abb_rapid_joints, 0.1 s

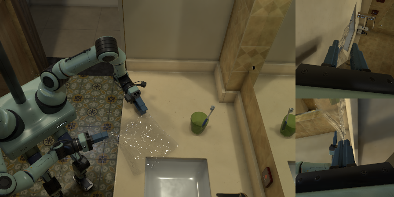R joints 20 81 39 126 129 47 33, 252 205 808, 34 94 0, 0 0 -100, 2. L joints 22 32 -48 130 111 91 101, 287 423 842, 94 -16 -30, 29 -6 96, 30. Torso joints 280. Camera 918 -159 1961, -46 45 -77, 69 73 1
T_ROB_R: MoveAbsJ [19.6,81.3,39.0,125.9,128.8,47.5,32.8], vmax, fine, tool0;
T_ROB_R: g_MoveTo 1.9;
T_ROB_L: MoveAbsJ [22.3,32.0,-48.0,129.7,111.3,90.9,101.5], vmax, fine, tool0;
T_ROB_L: g_MoveTo 29.8;
Set_torso [279.8];

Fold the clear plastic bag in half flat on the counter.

T_ROB_R: MoveAbsJ [19.6,81.3,39.0,125.9,128.7,47.5,32.9], vmax, fine, tool0;
T_ROB_R: g_MoveTo 0.0;
T_ROB_L: MoveAbsJ [23.8,30.0,-51.1,131.8,106.8,92.6,100.9], vmax, fine, tool0;
